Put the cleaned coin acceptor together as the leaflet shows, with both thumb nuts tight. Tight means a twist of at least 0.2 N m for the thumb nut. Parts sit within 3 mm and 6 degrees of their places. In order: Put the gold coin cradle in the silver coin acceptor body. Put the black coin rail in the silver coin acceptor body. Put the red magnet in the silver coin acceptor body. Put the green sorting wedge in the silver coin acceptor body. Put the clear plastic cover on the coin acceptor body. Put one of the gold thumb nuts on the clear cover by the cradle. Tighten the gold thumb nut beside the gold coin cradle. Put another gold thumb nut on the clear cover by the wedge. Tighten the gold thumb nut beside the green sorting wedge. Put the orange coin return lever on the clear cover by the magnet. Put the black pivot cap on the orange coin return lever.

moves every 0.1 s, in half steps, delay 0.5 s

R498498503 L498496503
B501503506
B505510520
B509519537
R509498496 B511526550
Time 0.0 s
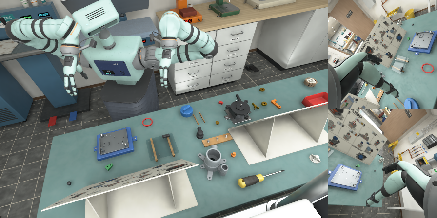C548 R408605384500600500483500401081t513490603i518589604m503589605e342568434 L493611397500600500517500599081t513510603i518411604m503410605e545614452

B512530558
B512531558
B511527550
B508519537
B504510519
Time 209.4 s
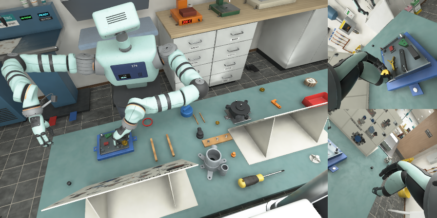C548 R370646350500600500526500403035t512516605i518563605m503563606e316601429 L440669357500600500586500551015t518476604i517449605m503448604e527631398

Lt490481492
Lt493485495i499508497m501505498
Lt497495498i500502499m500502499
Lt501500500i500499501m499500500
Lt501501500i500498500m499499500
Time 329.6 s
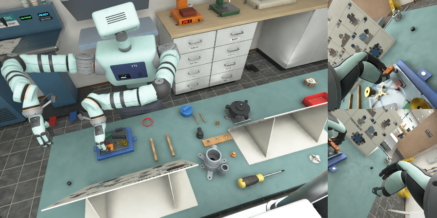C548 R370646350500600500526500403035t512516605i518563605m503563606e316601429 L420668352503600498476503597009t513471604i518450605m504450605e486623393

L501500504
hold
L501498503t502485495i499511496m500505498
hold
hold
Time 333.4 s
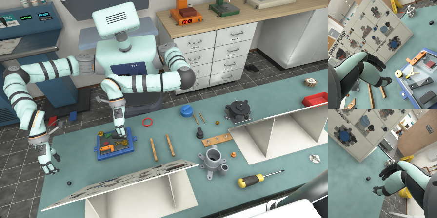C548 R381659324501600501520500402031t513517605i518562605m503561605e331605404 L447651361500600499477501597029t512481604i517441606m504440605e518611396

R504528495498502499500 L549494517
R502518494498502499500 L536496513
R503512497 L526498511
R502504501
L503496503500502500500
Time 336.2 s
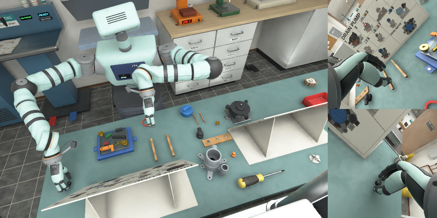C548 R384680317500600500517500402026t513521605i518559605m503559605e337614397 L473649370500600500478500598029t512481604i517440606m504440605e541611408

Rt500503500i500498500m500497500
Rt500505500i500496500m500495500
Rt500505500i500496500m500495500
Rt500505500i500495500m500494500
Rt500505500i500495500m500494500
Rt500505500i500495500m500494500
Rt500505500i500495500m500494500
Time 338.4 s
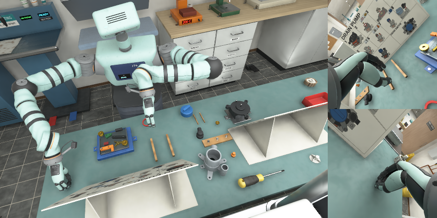C548 R384681317500600500517500402008t513529604i518550605m504549605e337614397 L473649370500600500478500598029t512481604i517440606m504440605e541611408

R502472505
R504464506500498500500
R506452508500496500500
R507440511500496500500
R516440521500494500500
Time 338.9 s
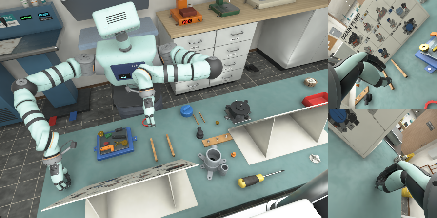C548 R384679317500600500517500401008t513529604i518550605m504549605e337613397 L473649370500600500478500598029t512481604i517440606m504440605e541611408

R528446529500490500500
R537458539502488501500
R544472549502488501500t500510497i500494498
R546478555500486500500
R547478553500486500500t500512496i499493497
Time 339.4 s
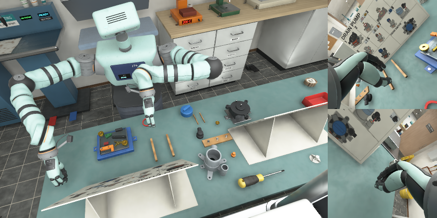C548 R386667319501600500520499402008t513529604i518550605m504549605e335608400 L473649370500600500478500598029t512481604i517440606m504440605e541611408

R547482553500486500500m500495498
R550486551502486501500
R550494551502486501500
R550500551501486498500
R550502551501488498500
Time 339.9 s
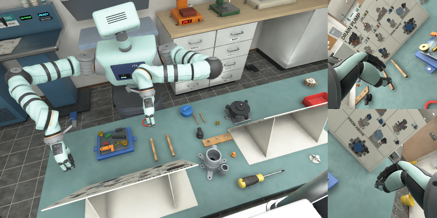C548 R398658332500600499533499405007t513529604i518549605m504549605e334603403 L473649370500600500478500598029t512481604i517440606m504440605e541611408

R546504550500488500500
R532518537500490500500
R516532521
R506532508t500510497i500495499
R501522504t500508498i500496499m501496499
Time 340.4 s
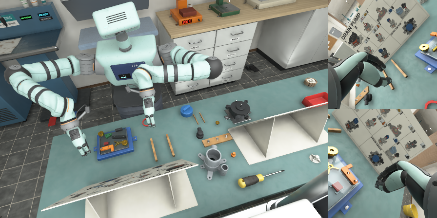C548 R410657344500600499543499410007t513530604i518549605m503549605e336601402 L473649370500600500478500598029t512481604i517440606m504440605e541611408

R499510504
R499500502 L499496504
Rm500496498
hold
hold
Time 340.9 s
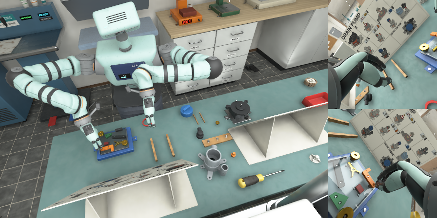C548 R416664351500600500548500412007t513530604i518550605m503549605e337604400 L473649370500600500478500598029t512481604i517440606m504440605e541611408

R501498503496500499500
R503498503494500498500
R501500503
R499500502497500501500
hold
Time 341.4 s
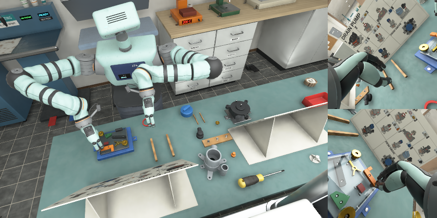C548 R416665351500600500548500412007t513529605i518550605m503549606e337604400 L472649370500600500478500598029t512481604i517440606m504440605e541611408

R502498501
R502500501
R501500503
R501500503
hold
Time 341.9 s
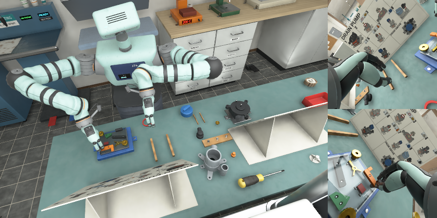C548 R416666351501600496548497412007t513529605i518550605m503549606e337604400 L472649370500600500478500598029t512481604i517440606m504440605e541611408

hold
hold
hold
R499500502
hold
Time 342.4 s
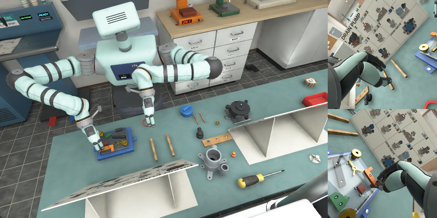C548 R416666351500600496548497412007t513529605i518550605m503549606e337605400 L472649370500600500478500598029t512481604i517440606m504440605e541611408

hold
hold
Rt501510497i499494498m501495498
hold
hold
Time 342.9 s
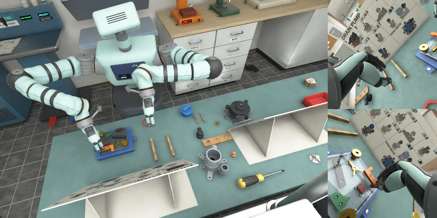C548 R416666351500600496548497412007t513530605i518550605m503549606e337605400 L473649370500600500478500598029t512481604i517440606m504440605e541611408

R501498504t501511496
hold
R501500503
R499500502
R499500502
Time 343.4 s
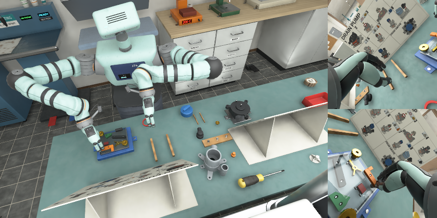C548 R416667351500600496548497412007t513530605i518550605m504549606e337605400 L472649370500600500478500598029t512481604i517440606m504440605e541611408

R499502502
hold
R501500503e505496498
R501500503
hold
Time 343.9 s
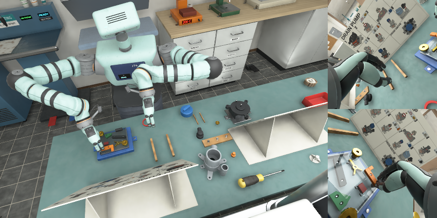C548 R416667351501600496548497412007t513530604i518550605m504549606e337605400 L472649370500600500478500598029t512481604i517440606m504440605e541611408

hold
hold
R499498502498500495500t501511496i499493497m500494497
R499498504494500492500
R498500506494500492500t501512496
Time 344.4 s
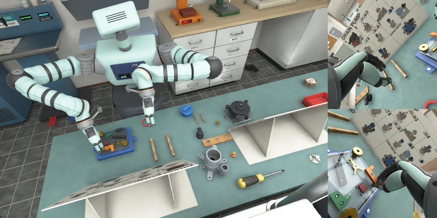C548 R416668351500600496548497412007t513530604i518550605m504549606e337605400 L473649370500600500478500598029t512481604i517440606m504440605e541611408

R499500504496500494500i500493498
R499500504497500497500t500513496i500492498
R501502503t500512496
Ri499492497
R501500503t500514495i499491496m500494497
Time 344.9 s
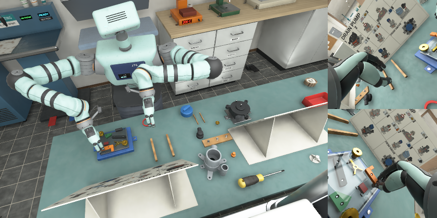C548 R416668351505600493548492413007t514530604i517549605m503549605e335606401 L472649370500600500478500598029t512481604i517440606m504440605e541611408

Rt501516494i499490496m500493497
Ri499489496
Rm501493497
R499498502
R499496502t500513495i500491497m501495498
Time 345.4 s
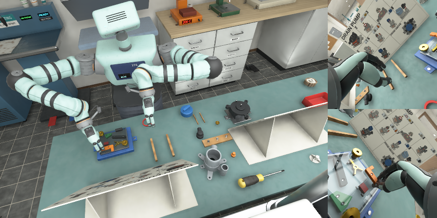C548 R416668351507599492548490413006t513531604i517549605m503548605e334607401 L472649370500600500478500598029t512481604i517440606m504440605e541611408

Rt500505498i500497499m500498499
Rt500499500i500501500m499500500
Rt500499500m500501500
Rt500499500i500502500m500502500
Rt500498500i500502500m500502500
Rt500495500i500505500m500506500
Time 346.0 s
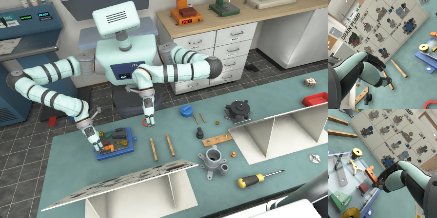C548 R416668351507599492548490413006t513531604i517549605m503549605e334607401 L473649370500600500478500598029t512481604i517440606m504440605e541611408

Rt500491500i500508500m501509500
Rt500493500i500506500m501507500
hold
hold
hold
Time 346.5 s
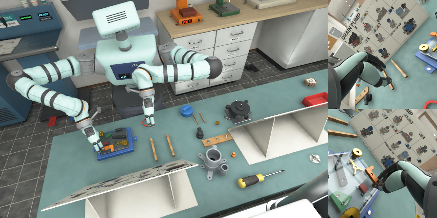C548 R416668351507599492548490413012t513528604i517552605m502551605e334607401 L472649370500600500478500598029t512481604i517440606m504440605e541611408

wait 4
R501492503t500499500
R501486503i500501500m500501500
R501476503
R499464502t500499500
R497450501t500499500
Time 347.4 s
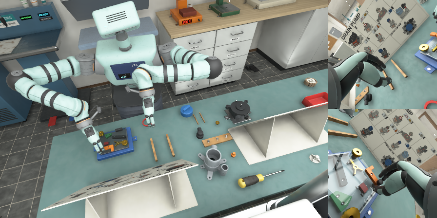C548 R416668351507599492548490413027t513520604i517559605m503559605e334607401 L472649370500600500478500598029t512481604i517440606m504440605e541611408

R490442503502502501500t500498500i500501500m500501500
R471448503504504501500
R451460502503508503500t500498500i500502500m500502500
R437470503505510504500
R430476505505510504500
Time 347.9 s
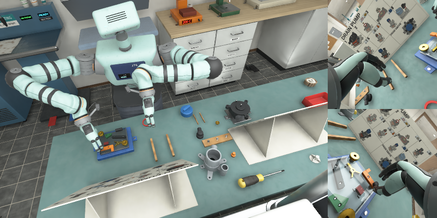C548 R415661351507599492548490413029t513519604i517560605m503560605e334603403 L472649370500600500478500598029t512481604i517440606m504440605e541611408

R429480503505510504500
R432480499507510505500t500499500i500501500m500501500
R441482498505508504500
R453486500503508503500
R465488503503506503500
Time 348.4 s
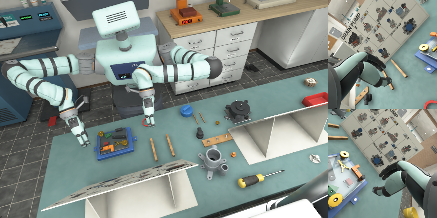C548 R402651351504600495542494409033t513517604i517562605m503562605e326600413 L472649370500600500478500598029t512481604i517440606m504440605e541611408

R478490503
R489494502501502503500
hold
hold
hold
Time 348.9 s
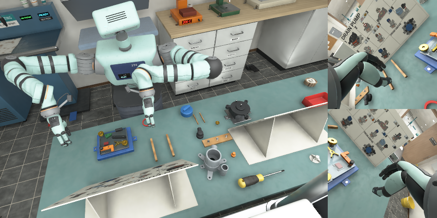C548 R386647351501600500535499406034t513516604i518563605m503563605e320600421 L472649370500600500478500598029t512481604i517440606m504440605e541611408

hold
hold
hold
hold
R501496503
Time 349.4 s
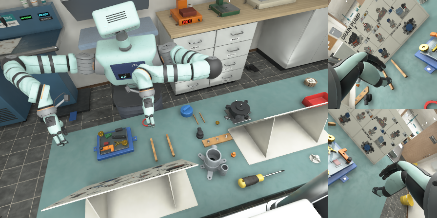C548 R385647351500600500534500406034t513516604i518563605m503563605e320600422 L472649370500600500478500598029t512481604i517440606m504440605e541611408

hold
hold
hold
hold
hold
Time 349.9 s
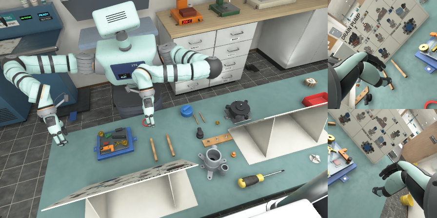C548 R385647351500600500534500406034t513516604i518563605m503563605e320600422 L472649370500600500478500598029t512481604i517440606m504440605e541611408

done
